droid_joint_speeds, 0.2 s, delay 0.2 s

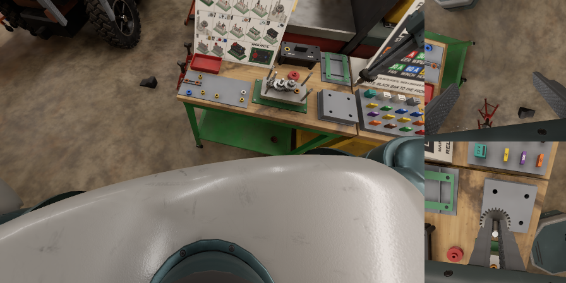R joints 80 93 -70 103 93 -100 -55, 414 -642 178, 0 0 -100, -91 41 0, 11. L joints 107 39 -89 85 -78 103 -133, 657 267 294, 0 0 -100, 0 100 0, 128. Torso joints 678. Head -10 69. Camera 109 -12 550, 35 -6 -93, -17 -98 0

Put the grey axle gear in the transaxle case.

[0.04, -0.26, 0.06, 0.28, 0.09, -0.06, 0.60, 1.00, -0.03, 0.02, -0.01, 0.04, -0.02, -0.04, 0.02, 0.00, 0.026, 0.00, 0.00]
